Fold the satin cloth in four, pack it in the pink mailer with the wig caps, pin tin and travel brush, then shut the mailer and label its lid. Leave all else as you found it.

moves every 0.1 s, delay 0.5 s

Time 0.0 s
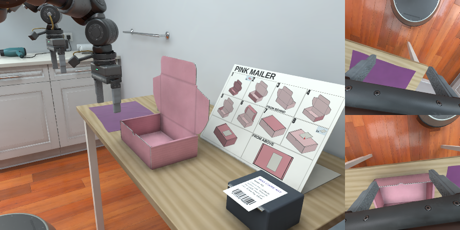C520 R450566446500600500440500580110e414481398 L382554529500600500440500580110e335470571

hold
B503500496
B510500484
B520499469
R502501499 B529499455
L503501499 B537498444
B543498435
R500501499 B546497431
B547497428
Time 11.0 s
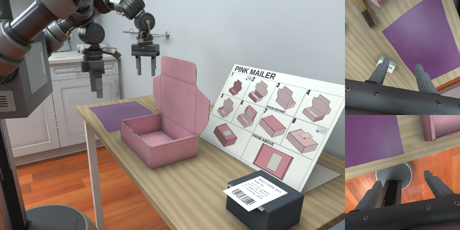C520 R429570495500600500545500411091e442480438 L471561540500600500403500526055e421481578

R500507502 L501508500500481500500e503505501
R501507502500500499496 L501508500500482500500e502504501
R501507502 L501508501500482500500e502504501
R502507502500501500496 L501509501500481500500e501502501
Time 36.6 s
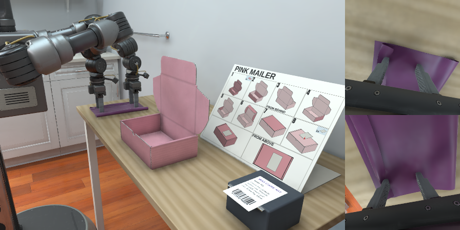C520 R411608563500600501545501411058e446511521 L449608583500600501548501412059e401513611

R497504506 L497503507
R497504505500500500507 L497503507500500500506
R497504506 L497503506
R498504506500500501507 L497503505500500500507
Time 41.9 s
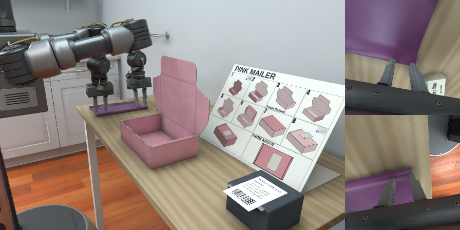C520 R417603543492599514412500452030e467516496 L461603565508599486588500548030e405522607

R501508500497500499500 L499507500503500501500e503497492
R500505500498500499496 Le502497495
L499503500
R500503500
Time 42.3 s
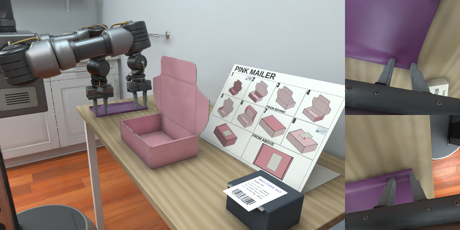C520 R417606543494599510412500452030e466518499 L461606565506599489588500548034e406523605

hold
L500503500500500501504
hold
hold
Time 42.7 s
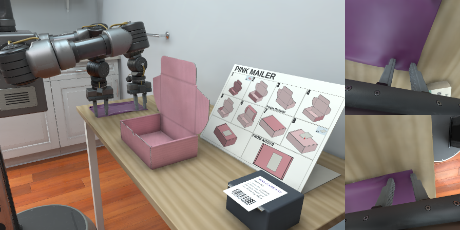C520 R417608543496600508412500452033e464519502 L460608565505600493588499548031e407522602

L500503500499500500497
hold
hold
hold
R501503500500500500495 L499503500500501500495
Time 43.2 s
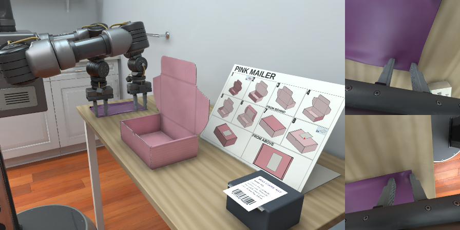C520 R417608543496600507412500452032e464519502 L460608565504600493588500548034e408522601

R502503501500500500490 L498503500500501500490
R503503501 L498503499
R504503501501500500490 L498503499500500501496
R503504501 L498503499
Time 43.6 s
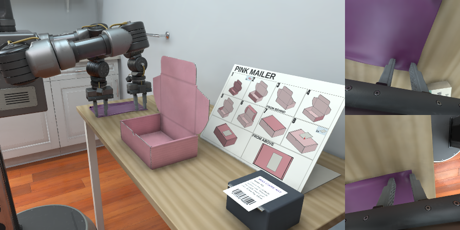C520 R417608543496600507412500452032e464519502 L460608565505600492587500548032e407522602

R503504501500500500497 L498503499499500500495
R503504502 L498503499
R504504502500500500495 L498503499500500500496
L498503499500500501500
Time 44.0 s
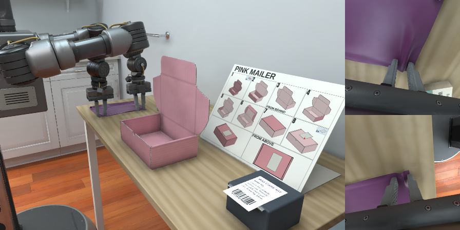C520 R417608543496600507412500452017e464519502 L460608565505600493588499548018e407522602

R503503501500500500497 L498503499500500501497
R503503501 L497503499
R503503502 L497503499
R503503502
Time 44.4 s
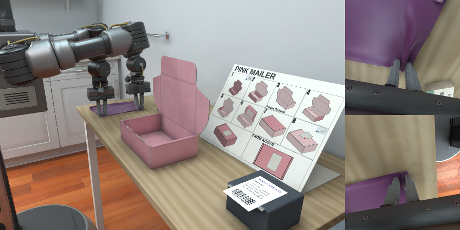C520 R418608544496600507412500452014e465519501 L459608565505600492588499548013e407522603

R503504502 L498503499
hold
hold
hold
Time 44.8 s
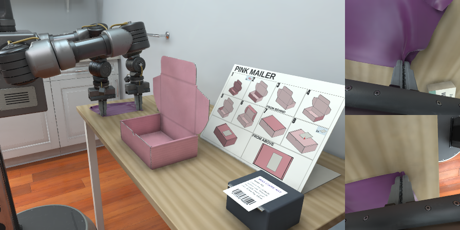C520 R419608544496600507412500452003e465519501 L458608564505600493588499548003e407522603

hold
hold
R501502500501500500500 L499502500
R501494501502500501500 L499494501
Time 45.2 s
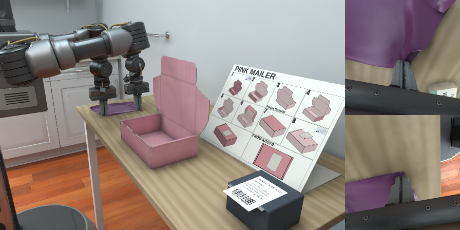C520 R420608545496600507412500452003e465519501 L458608564505600493588499548003e407522603

R500484502504500502500 L499484501e497484500
R498476502505500502500 L499476501e495475499
R497472502505500502500 L498473502e494475500
R497472504505500503500 L497472505501500501500e494475499
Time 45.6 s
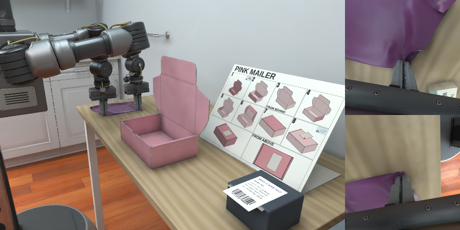C520 R420608545496600507412500452003e465519501 L458608564505600493588499548003e407522603

R497472508506500504500 L496471509502500502500e493470495
R495471510506500504500 L495471512503500502500e492469495
R494469510506500503500 L493470513504500502500e491472497
R492469512506500503500 L492470514504500502500e489471496
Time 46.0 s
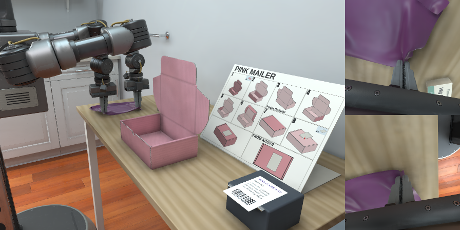C520 R420601545494599513412500452003e466514496 L457601564504600493588500548003e405514603

R492471513506500503500 L492471515503500502500e488472495
R493473514504500503500 L493472514e488476498
R493474514 L494473512e489480502
R493476514 L493475512
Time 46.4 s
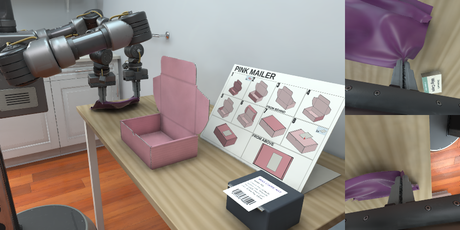C520 R418589549489597521412500452003e467507491 L455589568502600496588500548003e402502602

R493477513 L492477513e487481504
R493478513 L492478514e485479502
R493478513 L493479513
R492479514 L493480514
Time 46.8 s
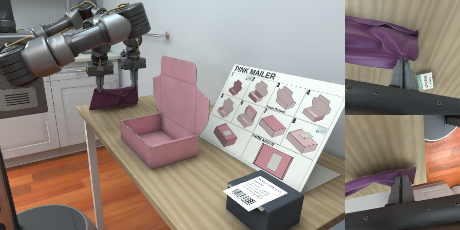C520 R415577554485595527412500452003e465502490 L452577574500600499588500548003e397492601

R493482514e487484508 L493482514
R495489509e491489505 L495489509
R498496503 L497496503
L500500500
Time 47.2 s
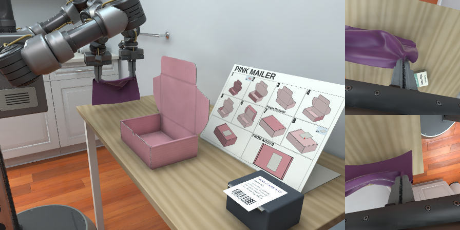C520 R413568559485595527412500452003e462497492 L450568578500600499588500548003e392486603

hold
hold
hold
hold
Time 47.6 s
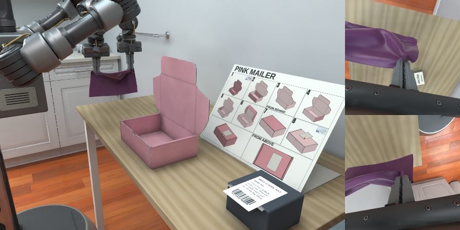C520 R410561564485595527412500452003e457491495 L447561584501600499588500548003e388481605

hold
hold
hold
hold
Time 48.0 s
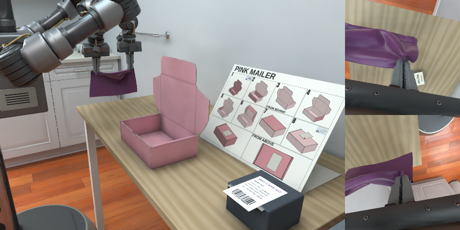C520 R410561564485595527412500452003e457491495 L447561584500600499588500548003e388481605

hold
hold
hold
hold
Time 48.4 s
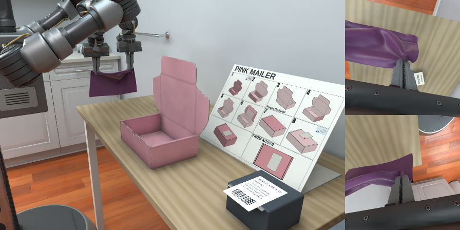C520 R410561564485595527412500452003e457491495 L447561584500600499588500548003e388481605

hold
hold
hold
hold
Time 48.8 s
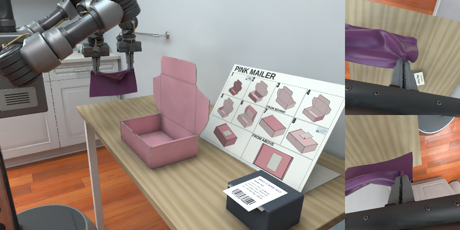C520 R410561564485595527412500452003e457491495 L447561584500600499588500548003e388481605

hold
hold
hold
hold
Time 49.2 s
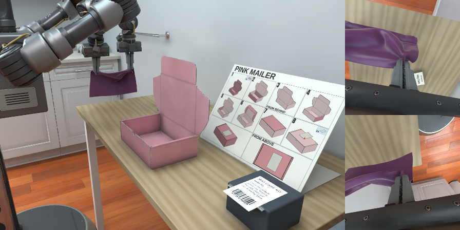C520 R410561564485595527412500452003e457491495 L447561584500600499588500548003e388481605

hold
hold
R501514499 L500514499
R502528498 L501528498
R502532496 L503532496
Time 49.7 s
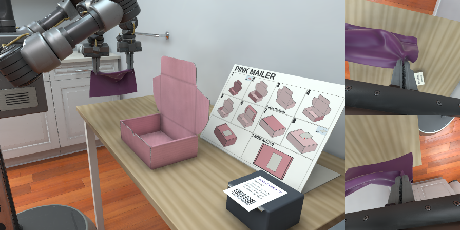C520 R410561564485595527412500452003e457491495 L447561584500600499588500548003e388481605

R503526495 L504526495
R504519491 L504519490501500500500
R505513488 L505514487
R508509485 L507510484
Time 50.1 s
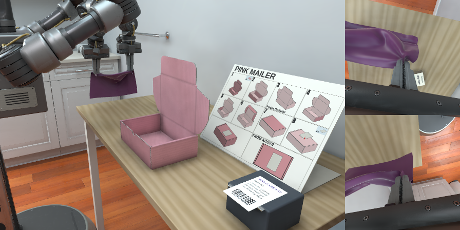C520 R410565563485595527412500452003e457492496 L447565583500600500588500548003e388482605

R509508483 L508509483
R510506482 L510507482498500499500
R510505480 L510504481497500498500e507504490
R510504479 L510503480497500498500e506503489
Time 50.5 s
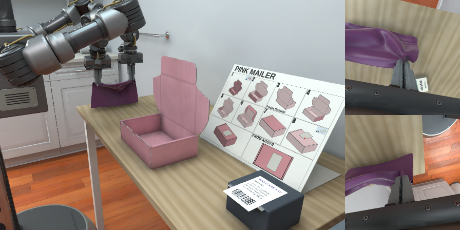C520 R411575561485595527412500452003e461500496 L449575581500600500588500548003e392489606

R511505479 L511504478497500498500
R513507479e509503478 L512507477496500498500
R513510479 L512510477496500498500
R512514479 L511514479496500497500
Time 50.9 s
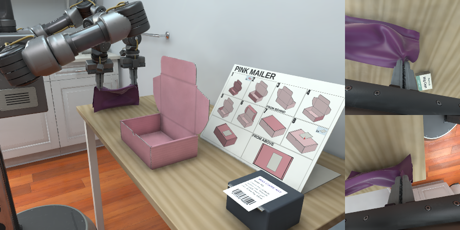C520 R416578553485595527412500452003e466503489 L453579572501600498588500548003e397493601

R510517480 L510516480495500497500
R509516482499500499500 L510516482495500497500
R508516484497500498500 L509516484496500498500
R507516485497500498500 L507516485497500498500
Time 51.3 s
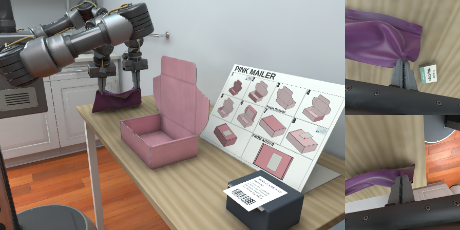C520 R420580545485595527412500452003e470505482 L457581564503600494588500548003e400495597

R507517487497500499500 L506516487497500498500
R507517487497500499500 L506517488496500498500
R506517488497500498500 L506518488496500498500
R506518488496500498500 L505518489
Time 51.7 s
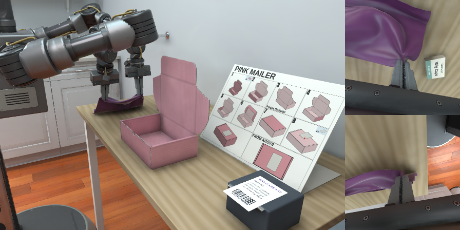C520 R424587537486595526412500452003e473509474 L461587556507599488588500548003e403501596

R506518488496500498500 L505517490
R506517489496500497500 L505516491
R505517489496500497500 L505517490
R505517491495500497500 L505518491
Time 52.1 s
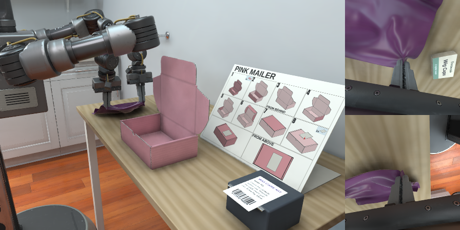C520 R427594532488597522412500452003e475514472 L464594551509598483588500548003e406507595

R505516492496500498500 L505517491
R503510495497500499500 L503511495
R501504498
hold
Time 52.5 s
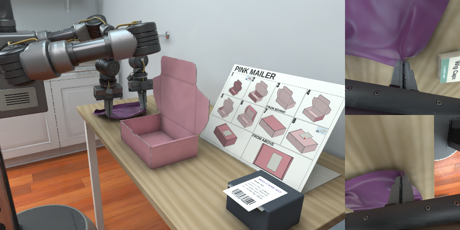C520 R430601527491598517412500452003e476518472 L466602547510598482588500548003e409513592

hold
L500500500
hold
hold
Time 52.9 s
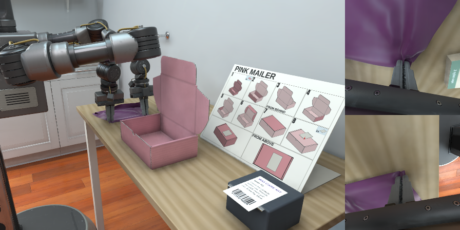C520 R432607524493599512412500452003e476522473 L468607544510598482588500548003e411518588

hold
hold
hold
R500502500499500499500 L500501499502500501500
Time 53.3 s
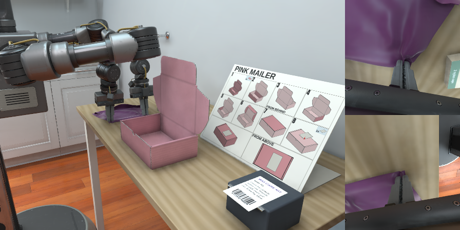C520 R431607524493599512412500452003e476522474 L468607544510598482588500548003e411518589

R499504500498500498500e497496510 L500502499505500503500
R499504500497500498500e496493512 L500502499507500503500
R500503500497500499505e495492511 L500502500507500503505
R499503500 L501502500
R498503499499500500510 L502502501501500501510
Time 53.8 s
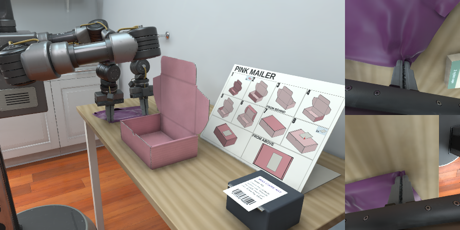C520 R431607524493599512412500452003e476522474 L468607544510598482588500548003e411518589

R497503499 L503501502
R496502498500500500507 L504501503500500500507
R495502498 L505501503
R495503498500500500507 L505501503500500500507
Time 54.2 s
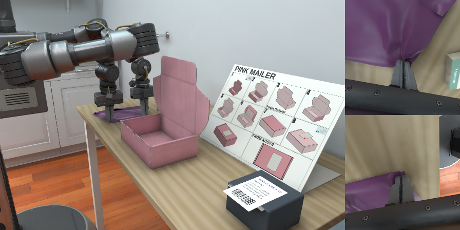C520 R431608524496600508412500452003e475519478 L468608543506599490588500548003e412518581

R495503498 L504500503
R495502497500500501508 L504500503500500500507
R495502497 L504500502
R496501498500500500504 L503499501500500500504
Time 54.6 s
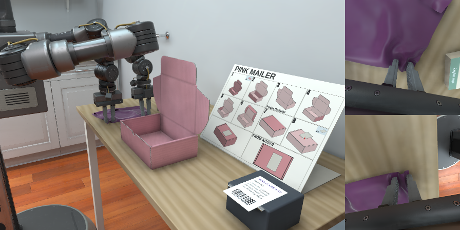C520 R430608524496600508412500452020e474518479 L469608544505599491588500548020e413518579

R497495498 L502494501
R497487500500499500500 L501488502
R496481504499494499500 L498483505502502501500e496483498
R494478508498489498500 L494480510504504502500
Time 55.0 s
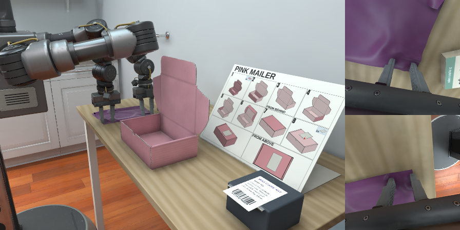C520 R428608523496600507412500452034e474518480 L471608545505599491588500548034e413519578

R490476516497486498500e484470521 L489477518505506502500
R487474523497486498505e476461527 L484476526504506502505
R484472532496485498500e470461532 L480472535504505502500
R483472535497486498500 L478471538504505502500
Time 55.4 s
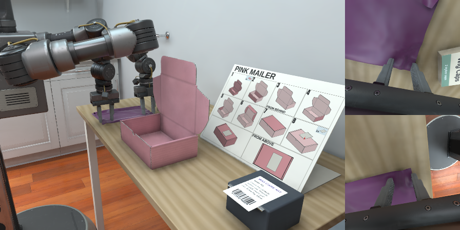C520 R427605522496600507413500451038e473514481 L472605546505599491588500548038e412515577

R487481524498491498497 L485480525503503501497
L494493508501501501500
R501499500 L500500499
hold
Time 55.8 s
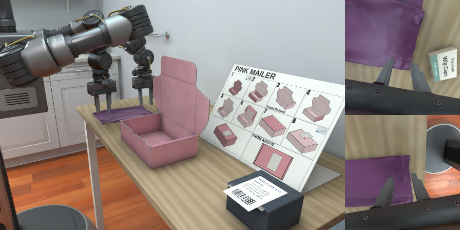C520 R423594529498600503424501435041e464500491 L467595554502600497591500540043e409505582

R500500500
hold
hold
hold
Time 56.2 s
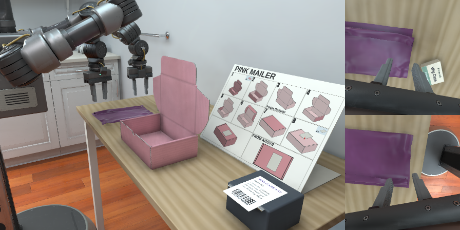C520 R419588538501600500432500427040e458495497 L461588563501600500593499537040e406500587

hold
hold
R516498486502503501500 L490506496500499500490
R532497472503506502500 L481512492500497500480
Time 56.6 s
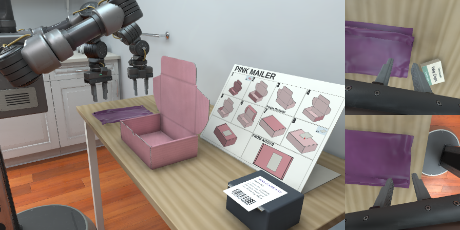C520 R419588538500600500432500427040e458495497 L462588563500600500593500537040e406500587

R539497466504508503500 L478515489500496500500
R534498470504508503500 L479515489500496500481
R528498478504508503500 L477514491500495500500
R523499484503508503500 L476513492500495500491
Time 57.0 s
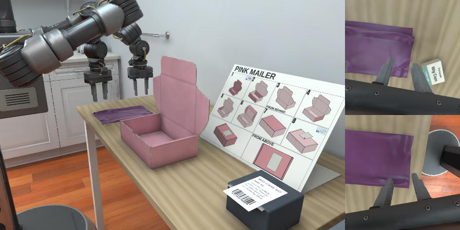C520 R419588537500600500431500427040e460496493 L461589562500600500593500537040e405500588

R519500489502507502500e506503471 L478512493500496500500
R516500493502505501504 L480512492500497501500
R514500497502503501500 L479511491500498501500
R513501498501503501500 L478510491e500502503
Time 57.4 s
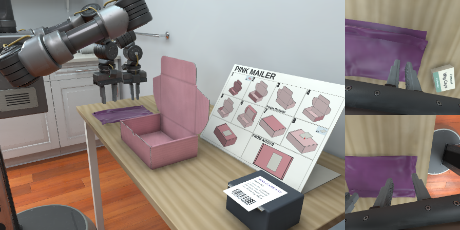C520 R434587524496600506424501435040e470499470 L452595558501600500591499542009e405502594

R513501499501503501500 L478509491
R513501499501503501500 L479509492
R513501499501503501500 L483508494
R512502500501503501500 L488507497
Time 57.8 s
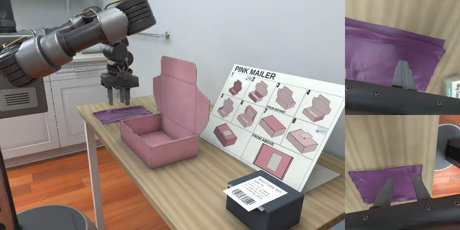C520 R442587521494599511418501442044e473501460 L443600555500600500588500547000e405505596

R511502502501503501500 L493507500
R510502504501504501500 L496506501
R510502505501504500500 L498506502
R509502505501503500500 L498505501
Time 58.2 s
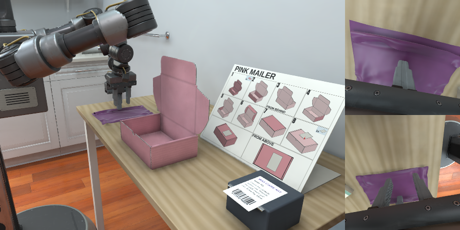C520 R448587520493599512416500446044e474503456 L435604551500600500588500548000e405506597

R505501503
hold
hold
hold
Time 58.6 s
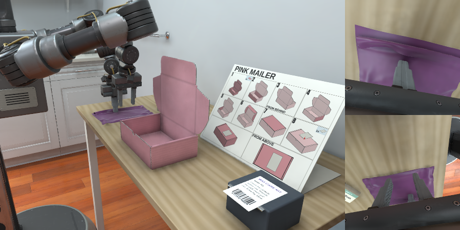C520 R452588521492599514414500449044e474504454 L432606551500600500588500548000e405508598

hold
L499500504
L498500507
L498500509
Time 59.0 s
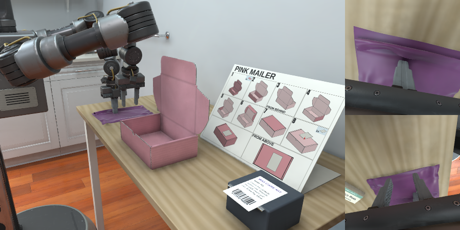C520 R454588522492599515412500452044e475505454 L432608551500600500588500548000e405509599

L497500507
L497499505
L498497504
L498495504
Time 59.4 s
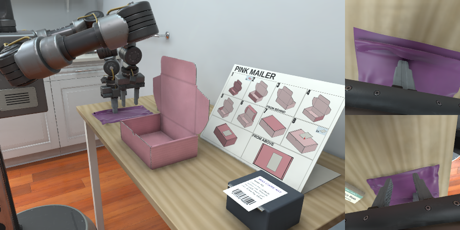C520 R454588522492599515413500452044e475505454 L431608553500600500588500548000e405509600

L497494505
L496495506
L496496507
L496499508
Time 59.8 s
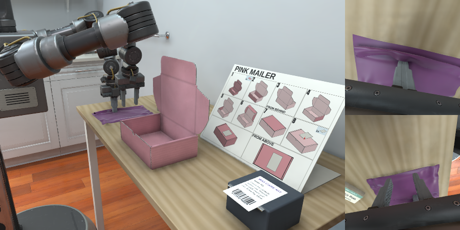C520 R454588522492599515413500452044e475505454 L430607555500600500588500548000e404509602

L496502507
L497504506
L498504505
L498503503
